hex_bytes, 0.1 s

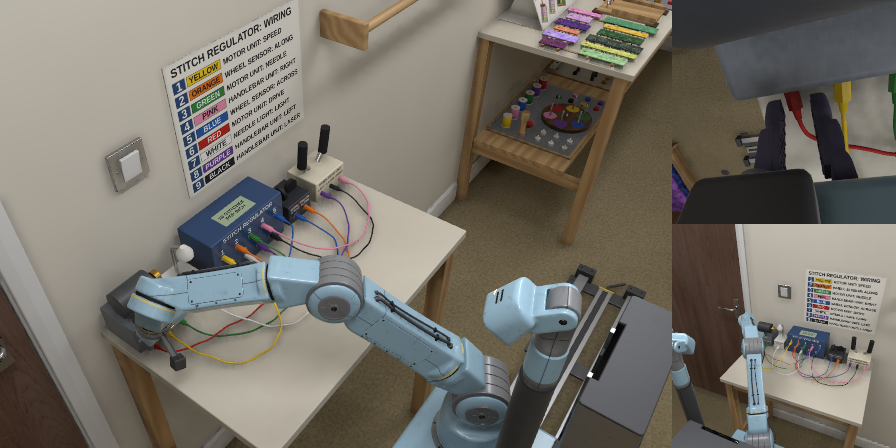R -387 1047 787, -28 94 20, 59 0 81, 20. Base. Camera 1939, 0 67 74, 100 1 0

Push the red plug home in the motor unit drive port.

802803823800800800B94800800800
